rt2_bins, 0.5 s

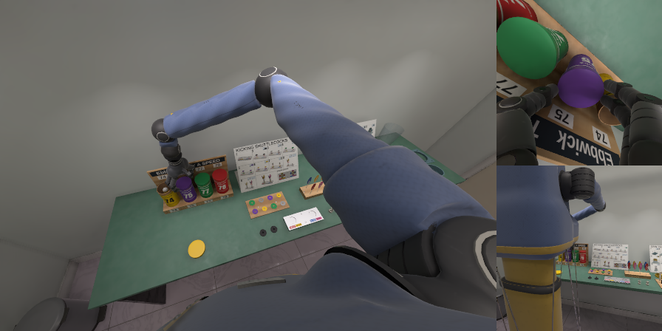R 756 153 197, 12 8 -99, -58 82 0, 78, tips 0 -49 177, 15 52 178, -15 51 178. Base. Camera 134 -26 937, 63 -20 -75, -30 -95 0

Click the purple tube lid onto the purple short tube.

0 128 128 128 128 128 128 113 128 112 130 128 141 129 128 140 129 128 128 128
